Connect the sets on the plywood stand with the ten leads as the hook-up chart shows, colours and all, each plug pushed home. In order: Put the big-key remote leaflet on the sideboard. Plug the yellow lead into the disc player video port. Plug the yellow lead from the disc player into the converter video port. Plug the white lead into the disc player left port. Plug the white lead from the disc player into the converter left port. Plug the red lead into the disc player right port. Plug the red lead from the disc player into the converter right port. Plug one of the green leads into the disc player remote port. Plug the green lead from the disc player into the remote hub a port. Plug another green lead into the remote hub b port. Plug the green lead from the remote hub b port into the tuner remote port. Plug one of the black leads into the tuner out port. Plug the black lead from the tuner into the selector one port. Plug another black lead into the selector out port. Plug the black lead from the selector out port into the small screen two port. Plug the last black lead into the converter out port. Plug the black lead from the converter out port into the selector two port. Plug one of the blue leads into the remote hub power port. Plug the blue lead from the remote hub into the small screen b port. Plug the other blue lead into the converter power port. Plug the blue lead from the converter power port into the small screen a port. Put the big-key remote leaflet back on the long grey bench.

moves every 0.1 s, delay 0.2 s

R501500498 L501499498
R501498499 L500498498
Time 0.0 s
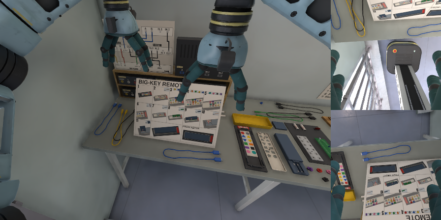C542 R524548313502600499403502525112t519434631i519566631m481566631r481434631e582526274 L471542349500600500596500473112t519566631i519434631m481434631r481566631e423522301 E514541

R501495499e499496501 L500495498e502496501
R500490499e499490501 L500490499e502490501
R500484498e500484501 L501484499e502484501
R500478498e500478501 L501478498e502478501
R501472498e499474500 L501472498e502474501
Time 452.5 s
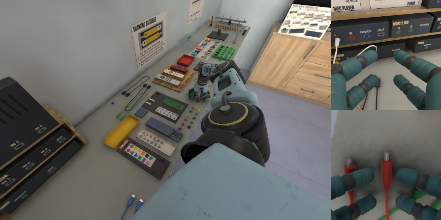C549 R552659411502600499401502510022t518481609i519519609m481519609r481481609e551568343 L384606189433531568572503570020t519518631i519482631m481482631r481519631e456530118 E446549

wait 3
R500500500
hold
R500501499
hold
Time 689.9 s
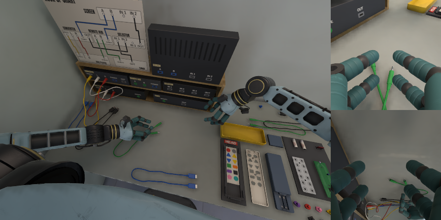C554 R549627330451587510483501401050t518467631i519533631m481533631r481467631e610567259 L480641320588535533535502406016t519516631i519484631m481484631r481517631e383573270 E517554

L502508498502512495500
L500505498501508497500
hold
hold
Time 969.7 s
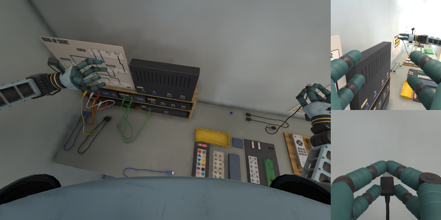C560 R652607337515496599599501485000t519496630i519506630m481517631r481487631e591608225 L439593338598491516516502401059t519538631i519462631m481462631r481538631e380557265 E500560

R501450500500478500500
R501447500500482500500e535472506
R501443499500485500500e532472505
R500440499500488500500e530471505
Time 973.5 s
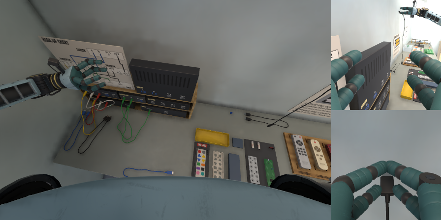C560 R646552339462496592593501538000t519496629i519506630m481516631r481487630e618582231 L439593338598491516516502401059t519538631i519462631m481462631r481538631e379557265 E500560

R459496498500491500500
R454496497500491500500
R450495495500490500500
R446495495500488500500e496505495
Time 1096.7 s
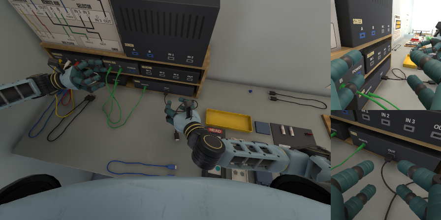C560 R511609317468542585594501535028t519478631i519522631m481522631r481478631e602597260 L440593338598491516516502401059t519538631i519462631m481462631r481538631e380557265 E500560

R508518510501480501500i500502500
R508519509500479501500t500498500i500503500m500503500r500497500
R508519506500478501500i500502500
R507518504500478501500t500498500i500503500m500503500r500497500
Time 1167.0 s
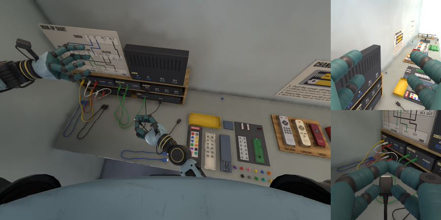C560 R473630311425517564565501576000t519497630i519507631m481514630r481485631e554611208 L433577336596500529529503404059t519538631i519462631m481462631r481538631e375545252 E500560

R501503499e501504501 L502503499e500504501
R501510499e501511501 L502510499e500510501
R501519499e501519501 L502518499e500519501
R501527499e503525502 L501526499e500524502
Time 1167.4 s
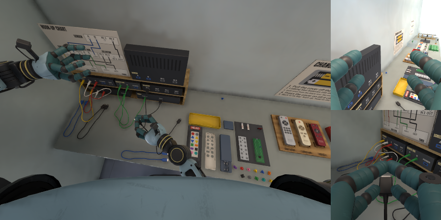C560 R473630311425518564565501576000t519497630i519507631m481514630r481485631e555611209 L433577336596500529529503404059t519538631i519462631m481462631r481538631e375545252 E500560

R501531499e504528503 L501531499e501526502
R501530499e502528502 L501530499e500527502
R501528499e501528501 L501528499e500527501
R501528499e500528501 L501527498e500527501
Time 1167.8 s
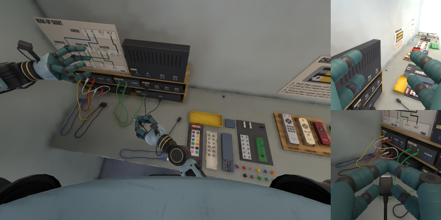C560 R473631311425517564565501576000t519497630i519507631m481514630r481485631e556611210 L433579336596500529529502404059t519538631i519462631m481462631r481538631e375545253 E500560

R501527499e500528500 L501527498e500527500
R501528499e500528500 L501527498e500528500
R502527499e499528500 L501527499e500528500
R502527499e498528499 L501527499e500528500
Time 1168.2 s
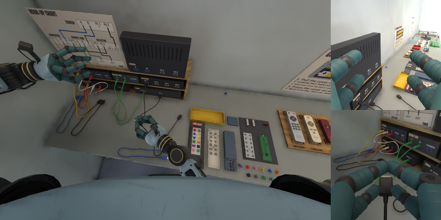C560 R473632311425517564565501576000t519497630i519507631m481514630r481485631e556612210 L433579336596500529529503404059t519538631i519462631m481462631r481538631e375545253 E500560

R501526499e497528498 L502526499e500529500
R501522499e494527496 L502522499e499529498
R501515499e494520496 L501515499e499522497
Re496511497
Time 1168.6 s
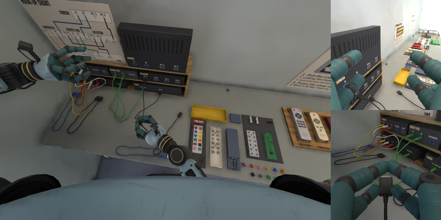C560 R473631311425518564565501576000t519497630i519507631m481514630r481485631e556610210 L433578336596500529529503404059t519538631i519462631m481462631r481538631e375544253 E500560

L501502498
hold
hold
hold
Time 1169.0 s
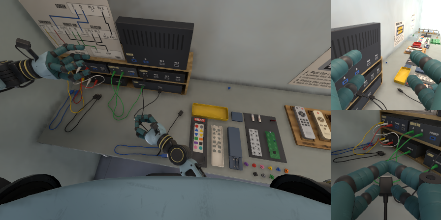C560 R473630311425517564565501576000t519497630i519507631m481514630r481485631e555611209 L433577336596500529529503404059t519538631i519462631m481462631r481538631e375545252 E500560

hold
hold
hold
hold
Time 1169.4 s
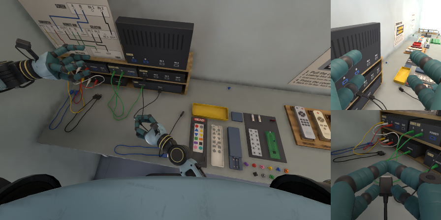C560 R473630311425518564565501576000t519497630i519507631m481514630r481485631e555611209 L433577336596500529529503404059t519538631i519462631m481462631r481538631e375545252 E500560

hold
hold
hold
hold
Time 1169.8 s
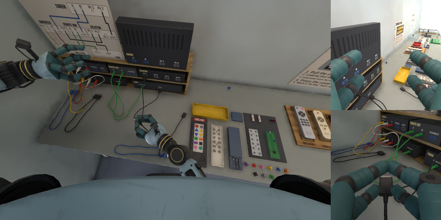C560 R473630311425518564565501576000t519497630i519507631m481514630r481485631e555611209 L433577336596500529529503404059t519538631i519462631m481462631r481538631e375545252 E500560

Re511504507
R501500499e522507516
Re529509522
Re530508524
Re527506523
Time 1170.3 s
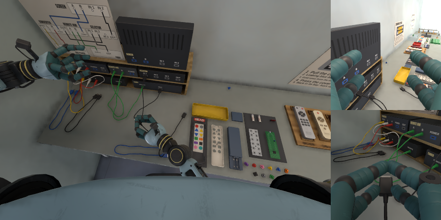C560 R473630311425518564565501576000t519497630i519507631m481514630r481485631e560613212 L433577336596500529529503404059t519538631i519462631m481462631r481538631e375545252 E500560

Re524505522
Re521504521
Re520503521
Re519502522
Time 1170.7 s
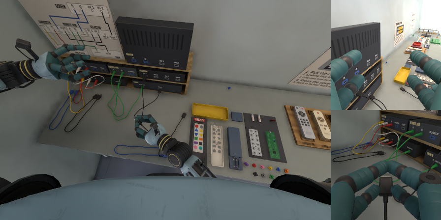C560 R473630311425518564565501576000t519497630i519507631m481514630r481485631e566614217 L433577336596500529529503404059t519538631i519462631m481462631r481538631e375545252 E500560

Re519501523
Re520500526
R501499501500501500500e515500522 L503501500
R503499504500504500500e504500511 L506503502
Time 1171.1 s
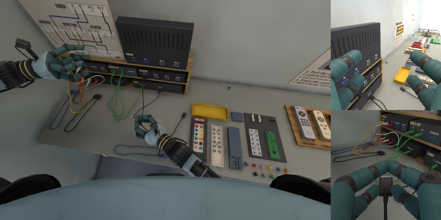C560 R473630311425518564565501576000t519497630i519507631m481514630r481485631e572615224 L433577336596500529529503404059t519538631i519462631m481462631r481538631e375545252 E500560

R504500508499509500500e490501497 L510507504
R506501514498513499500e476502485 L514512506e504501516
R508501519497517498500e466502479 L516516508500501500500e506504519
R511501523496519498500 L517518509e506507521
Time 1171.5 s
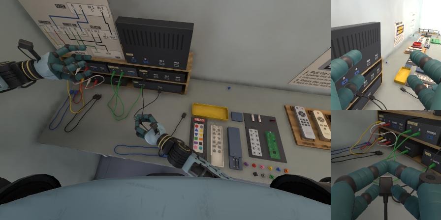C560 R473630312428518567568501573000t519497630i519507631m481514630r481485631e574615228 L434578337596500529529503404059t519538631i519462631m481462631r481538631e375544253 E500560

R514501526496520498500 L519519510500501499500e507508522
R516501528496521498500 L521520511e508509523
R518501530496521497500 L522521511
R520501531495521497500 L523521511
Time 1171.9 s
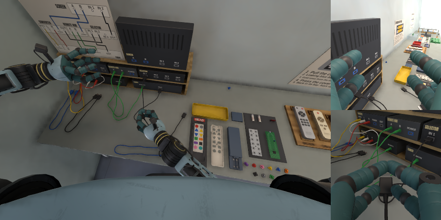C560 R476631319442522578580502559000t519497630i519507631m481514630r481485631e564615222 L439584340596499528528503404059t519538631i519462631m481462631r481538631e377546260 E500560

R521501532495521498500e462497501 L523521511501500500500
R522501532496521498500e471499512 L523521511
R524500533496520498500e483502523 L522520510500501500500
R528499534497520499500e492503529 L522520510
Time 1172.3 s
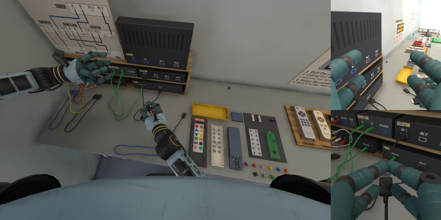C560 R484631331464528589593502537000t519497630i519507631m481514630r481485631e549614221 L447591345596498527527503404059t519538631i519462631m481462631r481538631e382549269 E500560

R534497536497520499500e494503530 L522520509500501500500
R541496536497520500500e497503529 L523520509
R546496538497519500500e497502529 L523520509
R547497540497519500500e499501533 L522520510500500499500
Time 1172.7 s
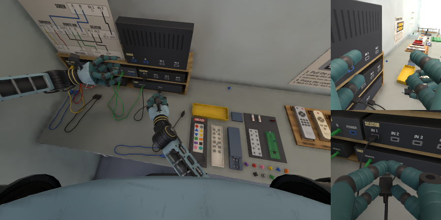C560 R492631340482531593598502519000t519497630i519507631m481514630r481485631e547615227 L452597348597498526526502403059t519538631i519462631m481462631r481538631e385552275 E500560

R545498543497517500500e501500539 L521521512
R542499545496514500500e501498541 L520522512
R537499543496511501500e500496538 L519520511501500500500
R528499537496507501500 L516517507
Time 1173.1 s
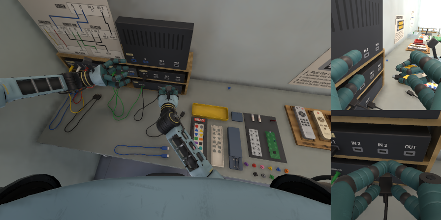C560 R508631355503535594600502496000t519497630i519507631m481514630r481485631e547616241 L460605352597497525525502403059t519538631i519462631m481462631r481538631e392557283 E500560

R519499527497504501500 L512512503500500500500
R511498515498502501500 L508506500500500500500
hold
hold
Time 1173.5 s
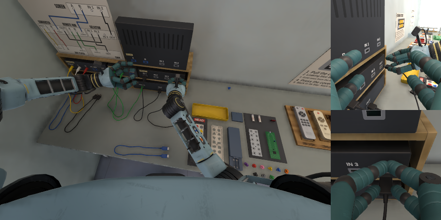C560 R516631365510538592599502489000t519497630i519507631m481514630r481485631e547615248 L464610354597496525525503403059t519538631i519462631m481462631r481538631e396561285 E500560

hold
hold
hold
L501499499
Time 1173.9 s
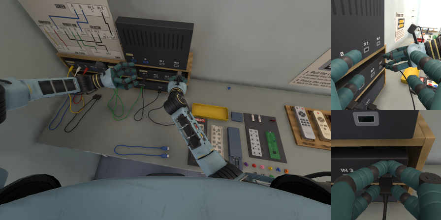C560 R518631367510539591599503488000t519497630i519507631m481514630r481485631e547614249 L465611354597496525525503403059t519538631i519462631m481462631r481538631e397561286 E500560

hold
hold
hold
hold
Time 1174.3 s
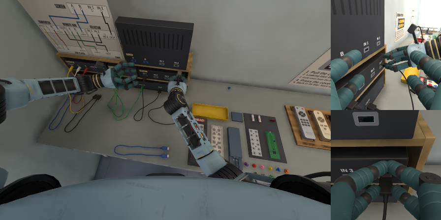C560 R518631367510539591599503488000t519497630i519507631m481514630r481485631e547614249 L465611354597496525525503403059t519538631i519462631m481462631r481538631e397561286 E500560

hold
hold
hold
hold
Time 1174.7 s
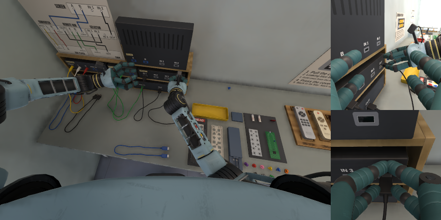C560 R518631367510539591599503488000t519497630i519507631m481514630r481485631e547614249 L465611354597496525525503403059t519538631i519462631m481462631r481538631e397561286 E500560

hold
R501500499
R501501499499500500500
R500502499
R500503499498500500500e502500505
R500503499e504500506
R500503499498501500500e503500506
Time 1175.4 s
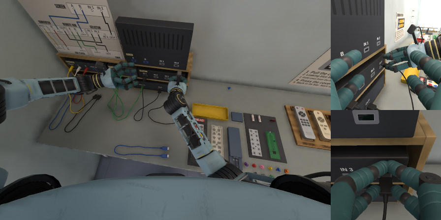C560 R518632367510540591599503488000t519497630i519507631m481514630r481485631e547614250 L465611354597496525525503403059t519538631i519462631m481462631r481538631e397561286 E500560

R500503499498501500500
R500503499497500500500
R499502499
R500501499
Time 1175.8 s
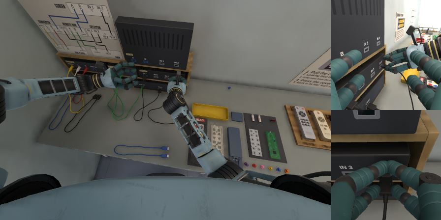C560 R517633367511542590599502487000t519497630i519507631m481514630r481485631e547614251 L465610354597496525525503403059t519538631i519462631m481462631r481538631e397561286 E500560

hold
hold
hold
hold
hold
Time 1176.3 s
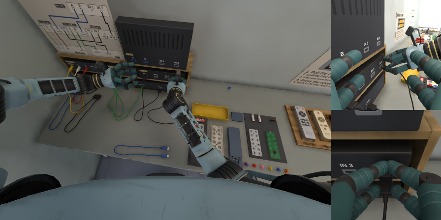C560 R517633367511543589599502487000t519497630i519507631m481514630r481485631e547614251 L465610354597496525525503403059t519538631i519462631m481462631r481538631e397561286 E500560

R501499500
R502499500
R502498500
R502499500
R502499500
hold
R501499500
hold
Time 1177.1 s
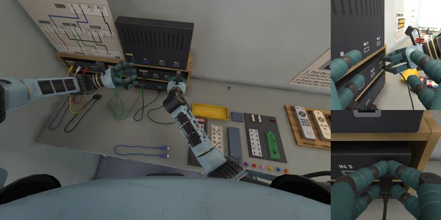C560 R517633368511543589599502487000t519497630i519507631m481514630r481485631e547614252 L465610354597496525525503403059t519538631i519462631m481462631r481538631e397561286 E500560

hold
hold
R501499500
hold
hold
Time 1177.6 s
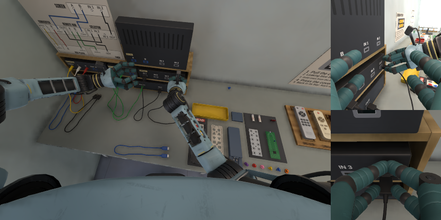C560 R517633368511543589599502487000t519497630i519507631m481514630r481485631e547614252 L465610354597496525525503403059t519538631i519462631m481462631r481538631e397561286 E500560

R500500500
hold
R501500500
hold
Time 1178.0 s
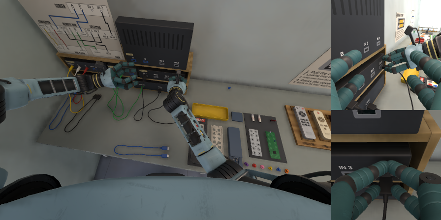C560 R517633368511543589599502487000t519497630i519507631m481514630r481485631e547614252 L465610355597496525525503403059t519538631i519462631m481462631r481538631e397561286 E500560

R502500500
hold
R502500500
hold
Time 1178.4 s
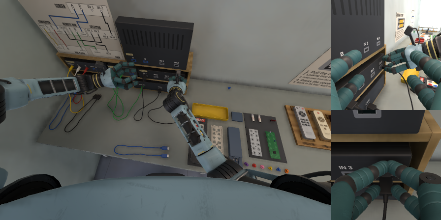C560 R517633368511543589599502487000t519497630i519507631m481514630r481485631e547614252 L465610355597496525525503403059t519538631i519462631m481462631r481538631e397561286 E500560

R502499500
hold
hold
R501499500
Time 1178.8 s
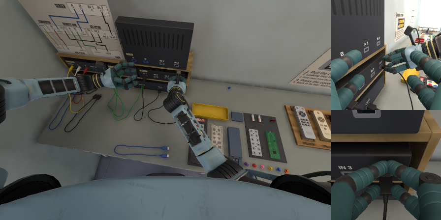C560 R518633369511543589599502487000t519497630i519507631m481514630r481485631e547614252 L465610355597496525525503403059t519538631i519462631m481462631r481538631e397561286 E500560

hold
hold
R501500500
hold
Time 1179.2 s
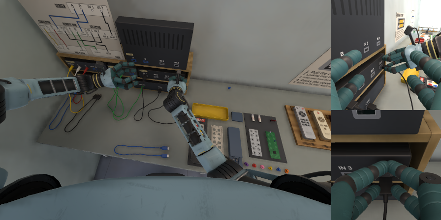C560 R518633369511544589599502487000t519497630i519507631m481514630r481485631e547614252 L465610355597496525525503403059t519538631i519462631m481462631r481538631e397561286 E500560

hold
hold
R501500501
hold
R501500501
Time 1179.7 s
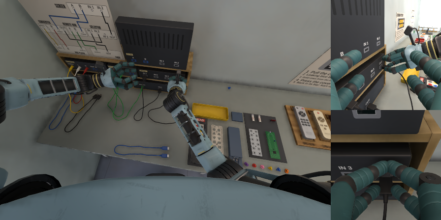C560 R517633369511544589599502487000t519497630i519507631m481514630r481485631e547614253 L465610355597496525525503403059t519538631i519462631m481462631r481538631e397561286 E500560

R501501501
hold
R502501502
hold
R502500501
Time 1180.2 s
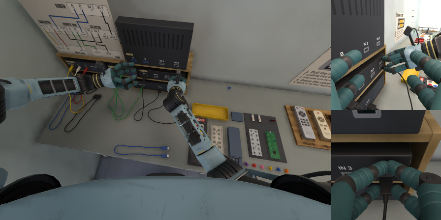C560 R517633369511544589599502487000t519497630i519507631m481514630r481485631e547614253 L465610355597496525525503403059t519538631i519462631m481462631r481538631e397561286 E500560

hold
R502500502
hold
hold
hold
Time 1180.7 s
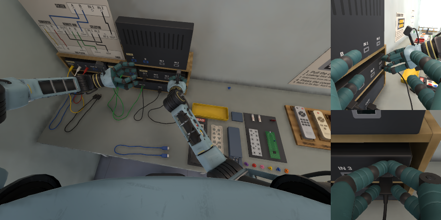C560 R518633369511544589599502487000t519497630i519507631m481514630r481485631e547614253 L465610355597496525525503403059t519538631i519462631m481462631r481538631e397561286 E500560

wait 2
R502500501501501500500
R502500502503501500500
R501501502505500499500
R501501502507500499500
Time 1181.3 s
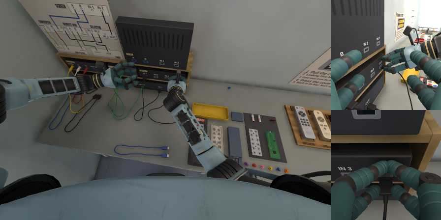C560 R518633369511544589599502487000t519497630i519507631m481514630r481485631e547614253 L465610355597496525525503403059t519538631i519462631m481462631r481538631e397561286 E500560

R502501501508500499500
R502501501509500499500
R502501502509500499500
R502500503509500499500 L501500500
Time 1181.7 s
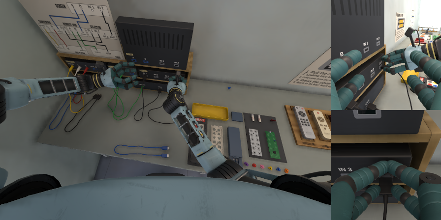C560 R517633369511538592599502487000t519497630i519507631m481514630r481485631e547614252 L465610355597496525525503403059t519538631i519462631m481462631r481538631e397561286 E500560

R503500503508500499500
hold
hold
R502499503
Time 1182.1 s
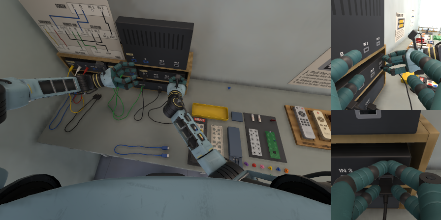C560 R518633370512529595599502487000t519497630i519507631m481514630r481485631e549614252 L465610355597496525525503403059t519538631i519462631m481462631r481538631e397561287 E500560

hold
hold
R502500503
hold
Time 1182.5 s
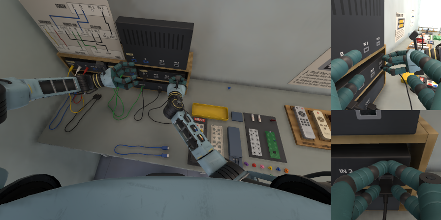C560 R518633370512528595599502487000t519497630i519507631m481514630r481485631e549614251 L465610355597496525525503403059t519538631i519462631m481462631r481538631e397561287 E500560

hold
Rt500522486i500466475m500465478r500536477
R502500504502500499500t500522485i500465474m500464477r500537476
R502500504503500499500i500465474
R502500505505500499500i500465473
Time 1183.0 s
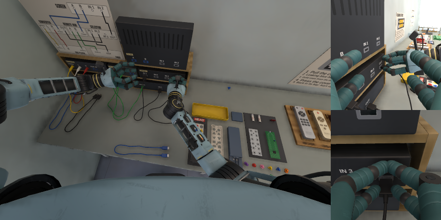C560 R517633369512528595599502487000t519497630i519507631m481514630r481485631e548614251 L465610355597496525525503403059t519538631i519462631m481462631r481538631e397561287 E500560

R503500505505500499500
R503500504506500499500
R503500503506500499500
R503500503506500499500
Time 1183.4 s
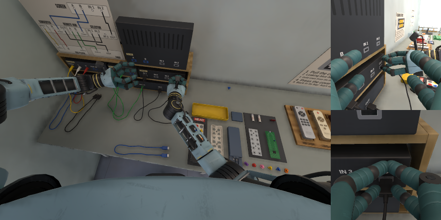C560 R517633370512525596599502487000t519497629i519507631m481514630r481485631e549614252 L465610355597496525525503403059t519538631i519462631m481462631r481538631e397561287 E500560

R503499504505500499500
R503499505504500499500
hold
R503499505502500500500
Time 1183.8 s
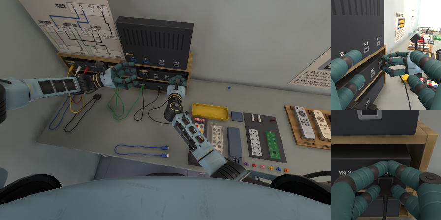C560 R518633370512520597599501487000t519497629i519507631m481514630r481485631e550614252 L465610355597496525525503403059t519538631i519462631m481462631r481538631e397561287 E500560

hold
R503499506
hold
hold
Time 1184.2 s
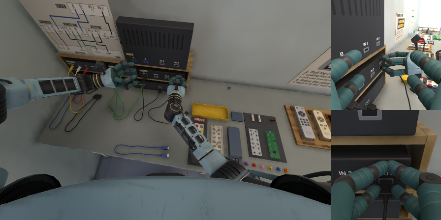C560 R518633370512518598599501487000t519497629i519507631m481514630r481485631e550614253 L465610355597496525525503403059t519538631i519462631m481462631r481538631e397561287 E500560

R502500501
R502499502
R502499501
R502499500
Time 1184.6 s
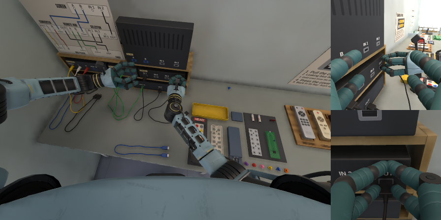C560 R518633370512518598599501487000t519497629i519507631m481514630r481485631e550614252 L465610355597496525525503403059t519538631i519462631m481462631r481538631e397561287 E500560

R501500499
R501500498
R501499497m500464476
hold
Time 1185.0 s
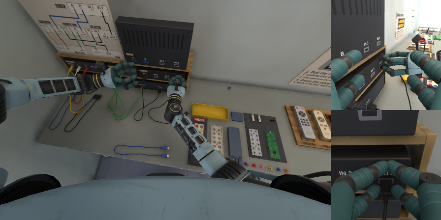C560 R518633370512518598599501487000t519497629i519507631m481514630r481485631e550615251 L465611355597496525525503403059t519538631i519462631m481462631r481538631e397561286 E500560

R501499498
hold
hold
hold
R501500497
